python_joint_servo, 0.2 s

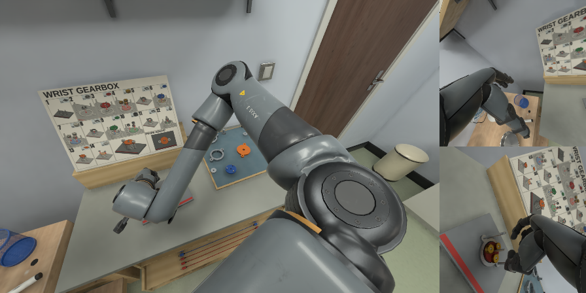R joints 95 41 -113 126 38 -88 105, 491 -49 95, 13 -41 -90, 99 12 9, 13, tips 17 26 108, 26 67 109, 6 44 75, -13 40 67. L joints 90 87 -49 111 -96 102 -115, 480 218 432, 0 0 -100, -92 -39 0, 96, tips 17 13 122, 29 -106 123, 6 -107 125, -18 -107 121. Torso joints 725. Base. Head -38 45. Camera 114 -51 602, 55 -44 -71, -62 -78 0
right.servo_j([1.651, 0.707, -1.976, 2.199, 0.671, -1.535, 1.830])
right.gripper.move(0.013)
right.move_thumb(0.017, 0.026, 0.108)
right.move_index(0.026, 0.067, 0.109)
right.move_middle(0.006, 0.044, 0.075)
right.move_ring(-0.013, 0.040, 0.067)
left.servo_j([1.572, 1.526, -0.850, 1.944, -1.679, 1.786, -2.005])
left.gripper.move(0.096)
left.move_thumb(0.017, 0.013, 0.122)
left.move_index(0.029, -0.106, 0.123)
left.move_middle(0.006, -0.107, 0.125)
left.move_ring(-0.018, -0.107, 0.121)
torso.move(0.725)
base.move(0.000, 0.000, 0.000)
head.move(-0.671, 0.786)

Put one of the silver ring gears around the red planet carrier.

right.servo_j([1.673, 0.728, -1.952, 2.219, 0.703, -1.545, 1.808])
right.move_thumb(0.017, 0.025, 0.108)
right.move_index(0.025, 0.067, 0.109)
left.servo_j([1.571, 1.525, -0.851, 1.943, -1.680, 1.785, -2.005])
